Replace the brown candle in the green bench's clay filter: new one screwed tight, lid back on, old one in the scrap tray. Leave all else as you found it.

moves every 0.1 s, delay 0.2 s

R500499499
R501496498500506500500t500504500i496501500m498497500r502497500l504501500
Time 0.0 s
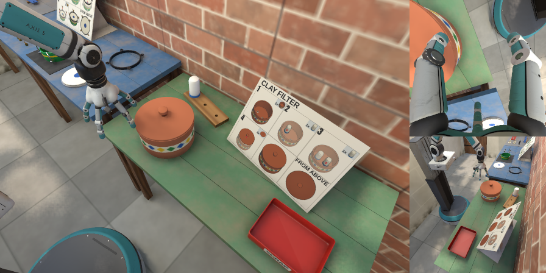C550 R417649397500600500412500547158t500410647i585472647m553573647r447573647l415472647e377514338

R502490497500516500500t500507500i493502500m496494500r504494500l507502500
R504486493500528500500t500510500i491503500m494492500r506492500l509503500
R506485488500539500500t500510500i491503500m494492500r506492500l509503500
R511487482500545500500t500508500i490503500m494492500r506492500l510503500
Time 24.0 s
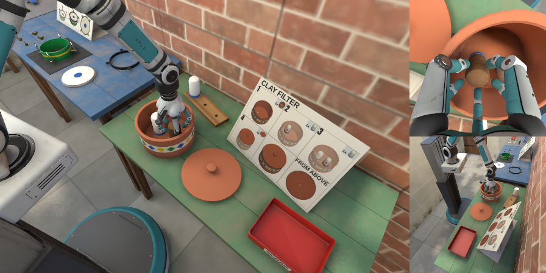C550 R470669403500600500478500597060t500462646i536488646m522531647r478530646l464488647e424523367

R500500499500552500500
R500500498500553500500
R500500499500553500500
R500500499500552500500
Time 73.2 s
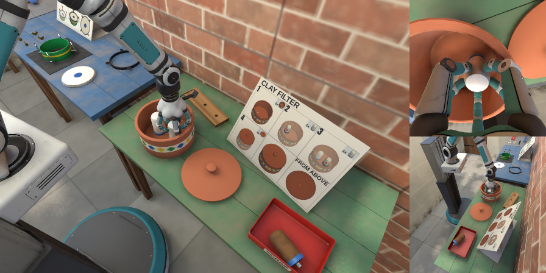C550 R471670403500600500455500410050t500469647i529491646m519526647r479529646l467490647e425524367

R499501499500468500500t500494500i508498500m503504500r497503500l495498500
R499500499500455500500i509497500m504505499r497504499
R498499498500449501500i505498500m502503500r498502500l497499500
R499498498500448501500r500500501l500500501
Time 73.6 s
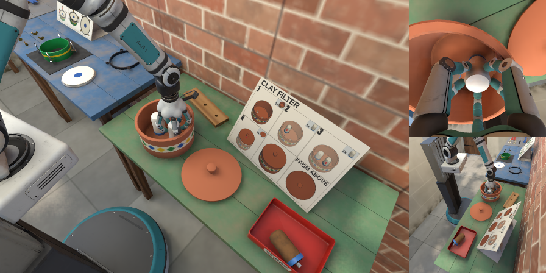C550 R471671403500600500464500407054t500466647i531490646m520528647r478530647l465489646e425524368

R501499498501447500500m506502502r501499501l502500501
R503499499501447500500m507502501r502498500l502500500
R502499499500447501500m508502502
R502499500501447501500m509503502
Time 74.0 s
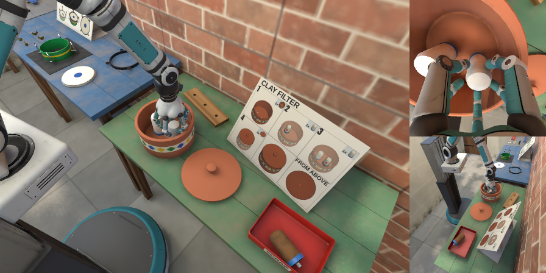C550 R469670403501600499540499408058t500463647i536488646m518529646r476532647l463488647e425523368

R500499499501448501500
R500498498500448501500m499500499
R501498498500447500500m497499499
R501499499500447500500r499506501
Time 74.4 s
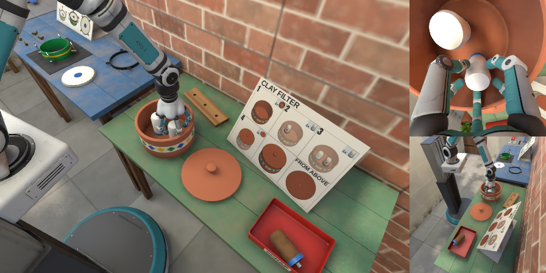C550 R470670403500600500593500464059t500463647i536488646m525531648r478527646l464488646e425523367

R501499499500447501500r499507501
R501499500500448501500r499507501
R501499500501448501500r498506501
R500499499501447501500r499501500
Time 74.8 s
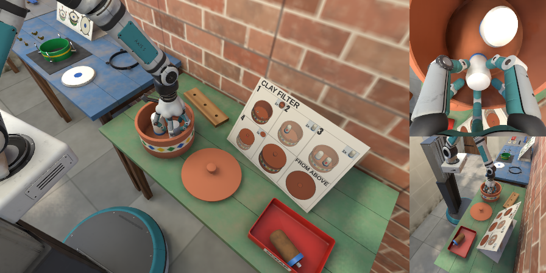C550 R470670403500600499591500541058t500463647i536488646m523531647r479529646l464488646e424523367

R500499498500447500500r500498500
R501499499500448500500
R501499499501448500500l494501502
R501499499501447500500l494501502
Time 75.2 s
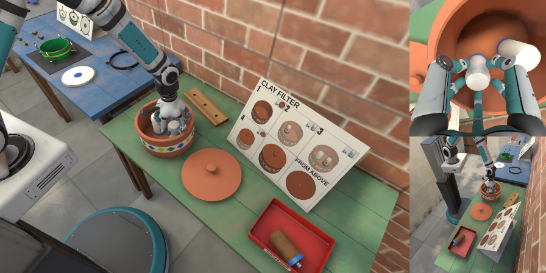C550 R469670403500600499535501594060t500463647i536488646m523530647r477533647l469487645e425523367

R501499499500447500500l494501502
R500499499500448501500l498500500
R500499499500448500500t500501500l502500499
R500499500500454500500t500505500i497501501m497497500r502497500l506501499
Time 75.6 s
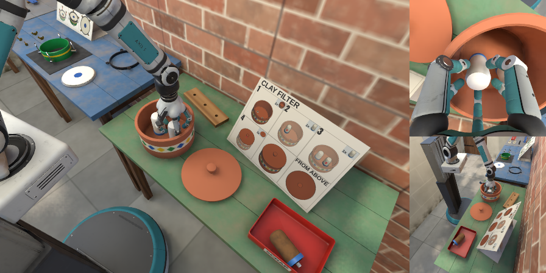C550 R470670403500600500458500591059t500463647i536488646m523530647r478531647l463489647e425523367

R499499500500464500500t500506500i496501501m497496500r503496500l506501500
R499499500500478500500t500506500i496501500m497496500r503496500l505501500
R499499499t500506500i494502500m497496500r503496500l505501500
Rt500501500i494502500m497496500r503496500l506502500
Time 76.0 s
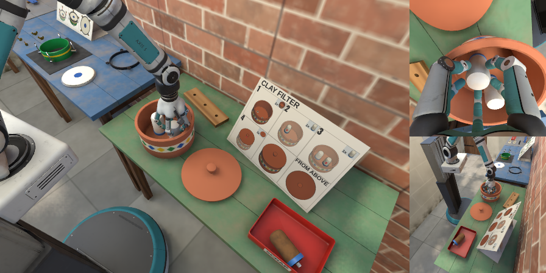C550 R470669403500600500410500544053t500467647i534489647m521528647r479529647l467490647e425523367

R499499499500500500500t500500499m500499500r500499500l501500500
Rt500505498i497501498m497497498r502496498l504501498
R500500499500507500500t500510496i492503496m494492496r506492496l510504495
R500499499500519500500t500514495i486505494m491487494r510487494l516506493
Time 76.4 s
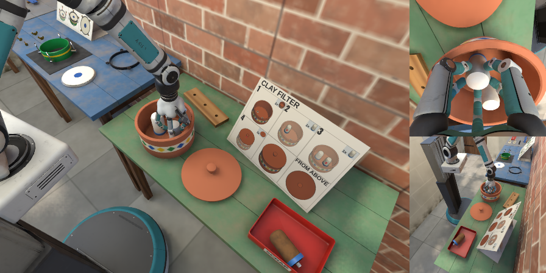C550 R470669403500600499407500537049t500468647i530490648m519526647r480527647l469490648e424523367

R500498499500532500500t500514495i485505493m490486493r510486493l517505493
R499498500500544500500
R499498500500550499500
R499499499500552499500
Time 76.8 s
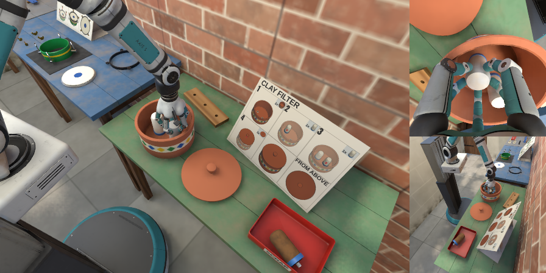C550 R470670403499600499426500567047t500470647i529490646m519525647r482526647l470491647e425523367

R500499499501552500500
R500499499501552500500
R500499499500552500500
R500499499500552500500
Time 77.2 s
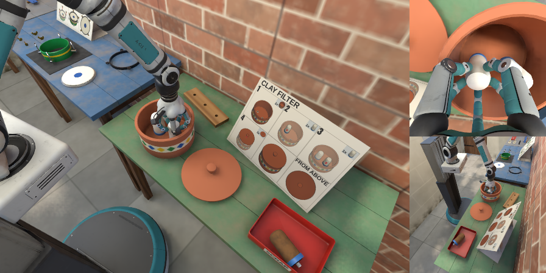C550 R470670403500600500495500600046t500470647i529490646m519525647r482526647l470491647e425523367

R500499500500553500500
R500499500500553500500
R500499500500552500500
R501499500500552499500i486506493m489487493r508485493l516503493
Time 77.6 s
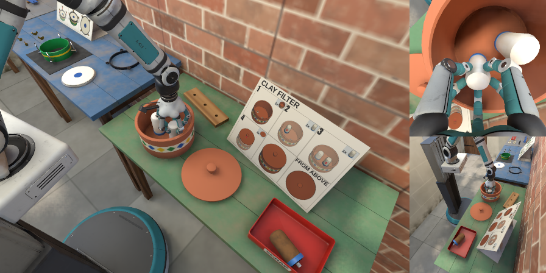C550 R470670403500600500568501573046t500470647i529490646m519525647r482526647l470491647e425523367

R501499499500552499500
R501499499500552500500
R501499499500552500500
R500499498500552500500
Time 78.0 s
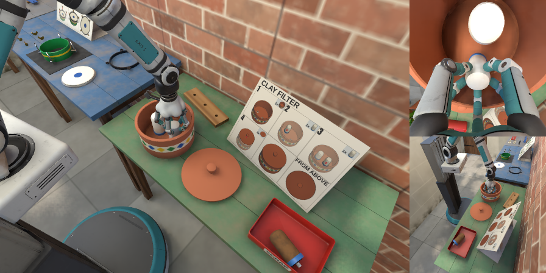C550 R470670403500600500600500504046t500470647i529491646m519525646r481526646l471490647e425523367

R500499498500552499500
R500499498500553499500
R500498498500553500500
R500498498500552500500
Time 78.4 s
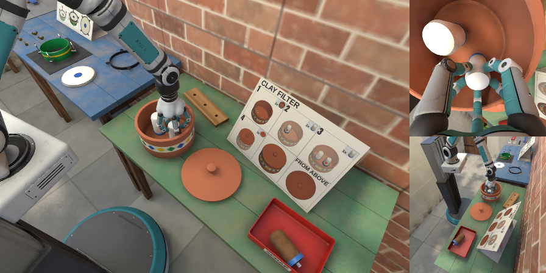C550 R470670403500600500573500432046t500470647i529491646m518525646r481526647l470490647e425523367

R499498498500552500500t500513495i487505495m490488494r509487494
R499498497500552500500t500506498i494502498m495494498r505494498l508502498
R499498497499552500500t500499500i499500500m500499500r500499500l500500501
R499499497499547500500i501500500m500501500r499500500l499500500
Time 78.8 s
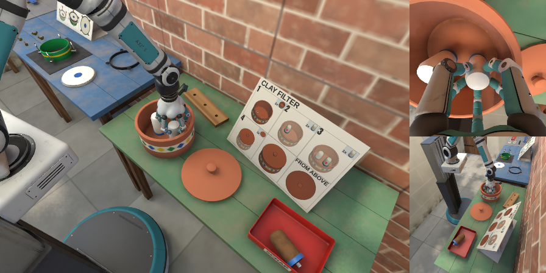C550 R470670403500600500502500400046t500470647i529491646m518525646r481526647l470490647e425523367

R499500498500537500500r499501499
R499500499500517500500t500500499i501501499m500501499l500500499
R500499499499493500500t500499499i501500499m501502499r499502499l499500499
R500499499500472500500t500495499i505499499m503504500r497504500l495499499
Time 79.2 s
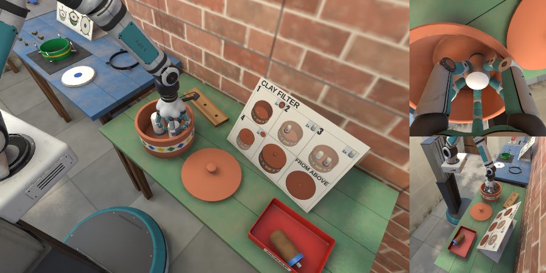C550 R470670403500600500444500417050t500467648i531489647m519526647r480527647l468489647e425523367

R499499499500457500500t500494499i506498500m503504500l494499499
R499499499500450500500t500496500i504499501r499502501l496499500
R499499499500448500500t500499500l499500500
R501500499500448500500
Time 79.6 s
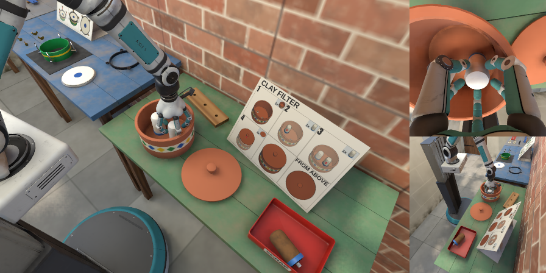C550 R470670403500600500488500401058t500462646i535488646m520529646r478530646l464488646e425523367

R502500499500448501500m505502502l501500500
R501500499501447501500m504503502
R501499500501447501500m505503502
R500499500500448500500
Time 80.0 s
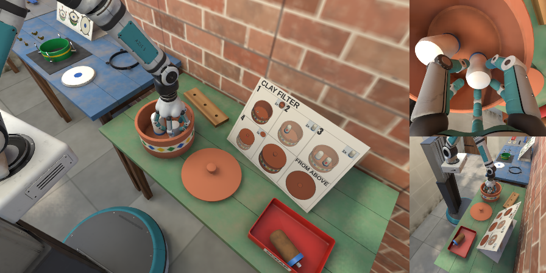C550 R470670403500600499562499421058t500462647i536488647m520529646r478530647l464488646e424523367

R500499500500448500500m500500499
R500499499500448500500m499499499r500502500
R501499498500448501500
R501499499500448501500m499500500r499504500
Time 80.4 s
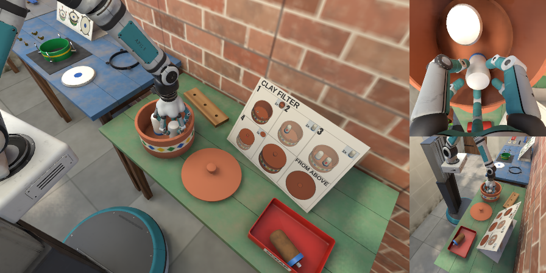C550 R470670403500600499599500489059t500462647i536488647m523531647r478528647l464488646e424523367

R501499499501448500500
R501500499501447500500r499504500
R500499499500447500500r500501500
R500499500500448500500r500499500
